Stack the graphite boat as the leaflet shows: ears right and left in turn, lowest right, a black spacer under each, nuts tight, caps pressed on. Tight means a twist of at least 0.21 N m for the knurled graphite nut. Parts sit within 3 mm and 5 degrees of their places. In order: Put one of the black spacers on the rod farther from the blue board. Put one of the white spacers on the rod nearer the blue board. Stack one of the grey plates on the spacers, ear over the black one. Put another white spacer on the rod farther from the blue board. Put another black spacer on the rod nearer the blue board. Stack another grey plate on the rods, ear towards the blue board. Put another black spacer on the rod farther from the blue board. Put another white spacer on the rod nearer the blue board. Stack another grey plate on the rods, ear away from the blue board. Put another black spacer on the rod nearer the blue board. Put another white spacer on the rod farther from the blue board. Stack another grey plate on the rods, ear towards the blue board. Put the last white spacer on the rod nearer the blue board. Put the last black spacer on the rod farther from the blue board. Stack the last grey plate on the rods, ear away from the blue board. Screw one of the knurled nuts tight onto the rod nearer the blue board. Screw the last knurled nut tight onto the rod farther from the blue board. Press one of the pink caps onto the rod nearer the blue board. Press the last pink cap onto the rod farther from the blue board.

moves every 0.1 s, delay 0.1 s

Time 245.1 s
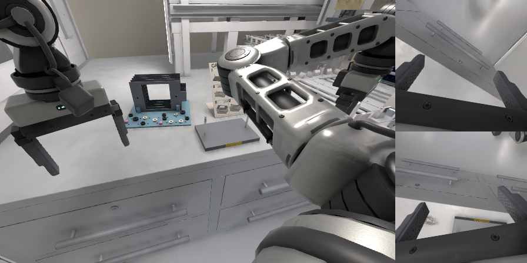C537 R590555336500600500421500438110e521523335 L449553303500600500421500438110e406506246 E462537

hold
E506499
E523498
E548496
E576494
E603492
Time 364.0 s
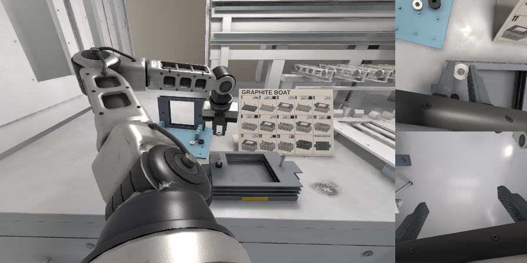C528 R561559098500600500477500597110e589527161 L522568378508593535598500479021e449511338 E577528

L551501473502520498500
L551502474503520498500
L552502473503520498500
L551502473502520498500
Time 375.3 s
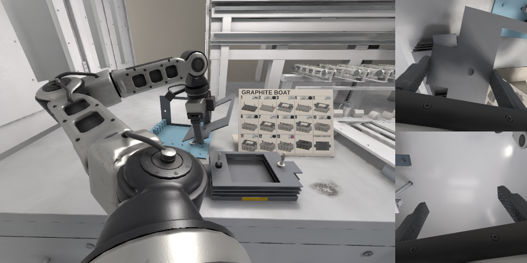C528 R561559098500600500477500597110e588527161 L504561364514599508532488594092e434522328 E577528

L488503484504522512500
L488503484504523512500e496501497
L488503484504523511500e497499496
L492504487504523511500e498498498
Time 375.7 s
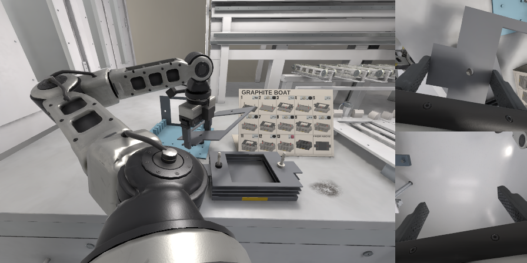C528 R561559098500600500477500597110e589527161 L499562357499599511564492576092e433521327 E577528

L497505490505523510500
L505507495506523508500
L511508500507524506500
L519510504508524504500
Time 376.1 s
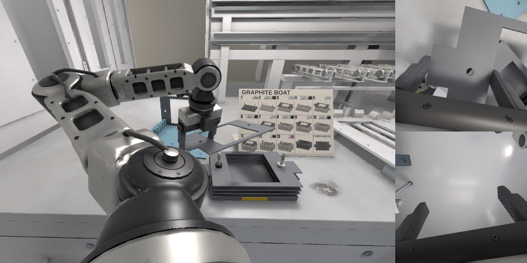C528 R561559098500600500477500597110e589527161 L499565354490597520587499549092e434520328 E577528

L525511507508524502500
L527512509508524501500
L525511509508522501500e511505512
L519508506506517500500
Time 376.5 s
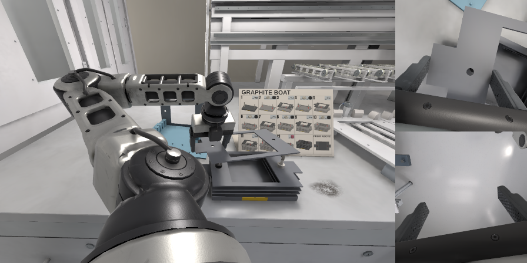C528 R561559098500600500477500597110e588527161 L510571357497593536600500510092e440521335 E577528

L513504504504511500500
L506501501502505500500
L502500500
hold
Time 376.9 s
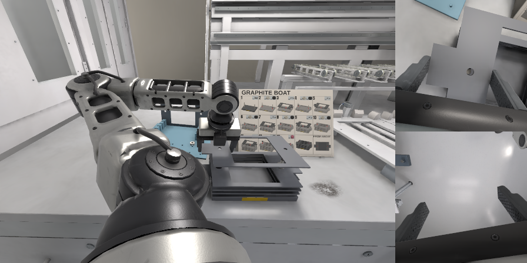C528 R561559098500600500477500597110e588527161 L514573358500592539600501499092e442521336 E577528

L500499500500500499500
hold
L500500500
L500503500500500498500
L501506499
L501506499501500499500
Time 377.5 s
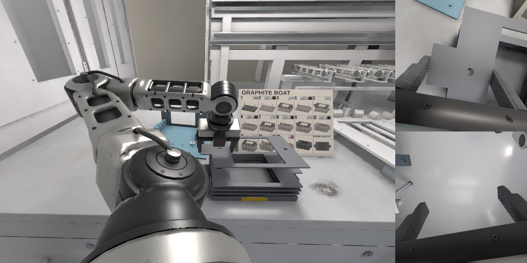C528 R561559098500600500477500597110e588527161 L514574358501592539600499499092e441521336 E577528

L501506499
L500506500
L500505500
L500505500
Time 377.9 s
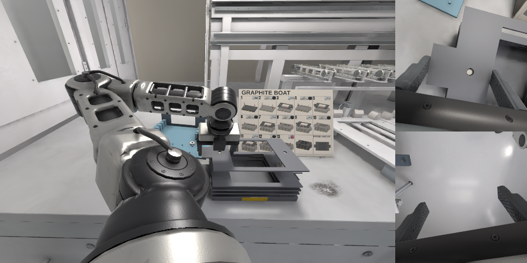C528 R561559098500600500477500597110e589527161 L514576358501592540600500499092e442521336 E577528

L500505500
L500503500
hold
hold
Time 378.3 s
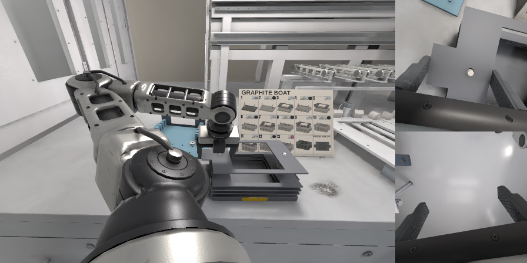C528 R561559098500600500477500597110e589527161 L514578358501592540600500499092e442521336 E577528

L500510500
L500520500
L500522500
L500519500
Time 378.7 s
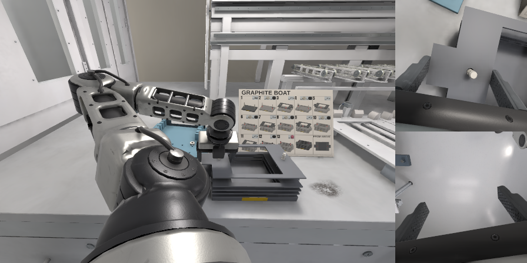C528 R561559098500600500477500597110e589527161 L514583358501591541600499499093e442521337 E577528

L500519500
L500519500497500503514
L501508502499501502512
L499498498
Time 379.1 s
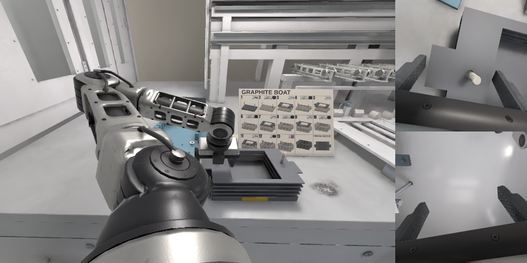C528 R561559098500600500477500597110e588527160 L514588358501592540600500499106e444520337 E577528

hold
hold
hold
hold
L500489500e497504498
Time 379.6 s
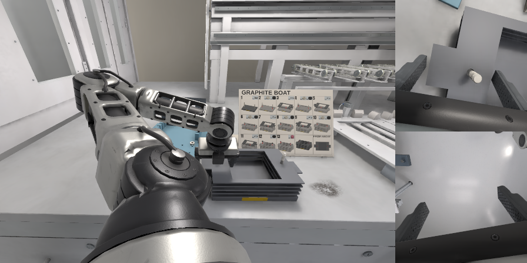C528 R561559098500600500477500597110e589527161 L514588358501592540600499499104e443520337 E577528

L501476501
L504463505500502500500
L508458513501504500460
L518471527502507500460
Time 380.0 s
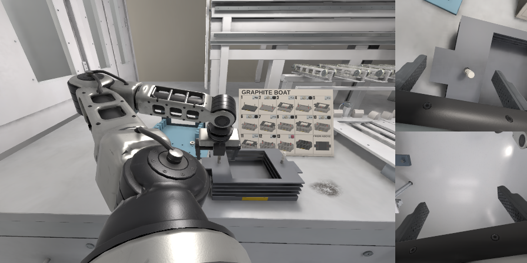C528 R561559098500600500477500597110e589527161 L515578359502592540600499498104e442521336 E577528

L527487540503511499460e518507515
L531497547503513499464e519508516
L528501548503514499500e519508514
L517505550504514499500
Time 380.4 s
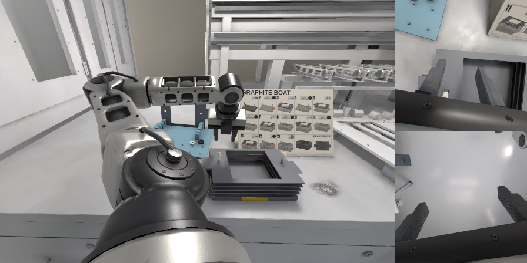C528 R561559098500600500477500597110e588527161 L525570374509590542599498483035e448523341 E577528

L505508552505514499500
L486511547504512499500
L470514540503509499500
L459516533503507499500
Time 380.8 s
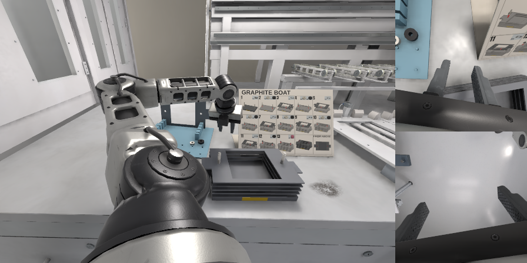C528 R561559098500600500477500597110e588527161 L527573395518588544593499464035e451524343 E577528

L455517528503505499500e478500484
L454516526502504499500e480503485
L455518525502505500500e485503488
L458523523502505500500e489507492
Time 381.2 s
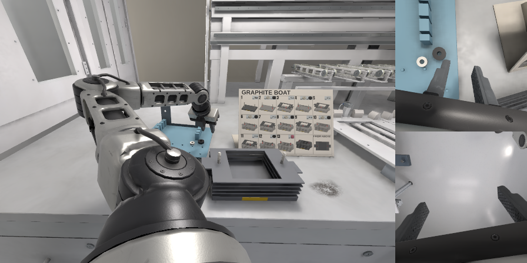C528 R561559098500600500477500597110e589527161 L508580408523586545590499456035e442523337 E577528

L464527519502503500500
L477527512501502500500
L490523505
L498513501
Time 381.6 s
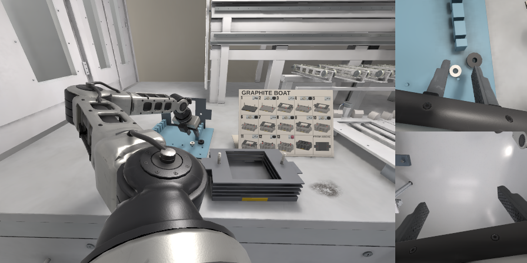C528 R561559098500600500477500597110e589527161 L493593416526585545587500451035e439527335 E577528

L500504500
hold
hold
L500508500
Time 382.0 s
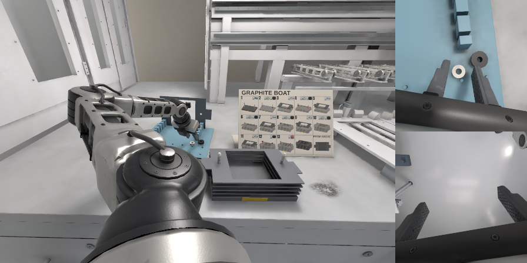C528 R561559098500600500477500597110e589527161 L493595416525585545587500451035e439528335 E577528

L500515500
L500517500
L500516500
L500510500
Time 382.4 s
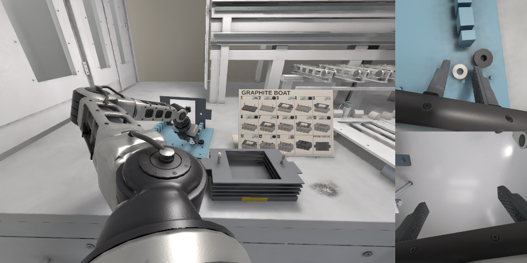C528 R561559098500600500477500597110e589527161 L493601416525585545587500451035e440529336 E577528

hold
hold
L500500500500500500465
hold
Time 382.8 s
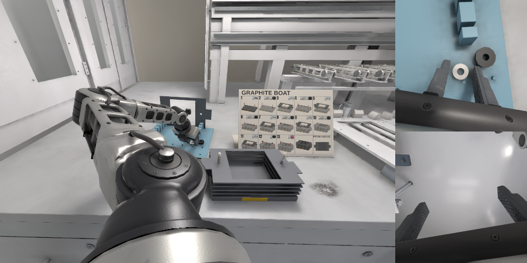C528 R561559098500600500477500597110e589527161 L493602416525585545587500451035e441529336 E577528

hold
hold
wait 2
L500489500
L500476499500499500500
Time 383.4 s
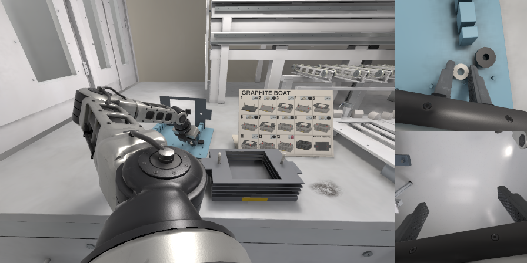C528 R561559098500600500477500597110e589527161 L493602416525585545587500451023e441529336 E577528

L500462497499496500500
L501452494499491500500
L501447491498486501500e495485492
L502448488498483501500
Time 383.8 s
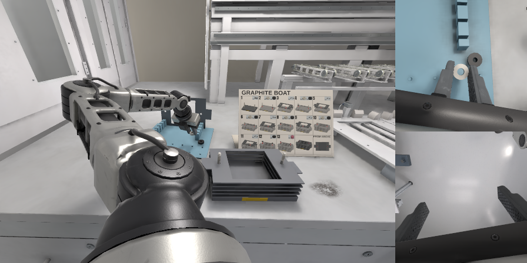C528 R561559098500600500477500597110e589527161 L493581414519586547593500463023e438522333 E577528

L504453485498481500500
L506458481498481500500
L510468474498481501500
L514479466499481501500
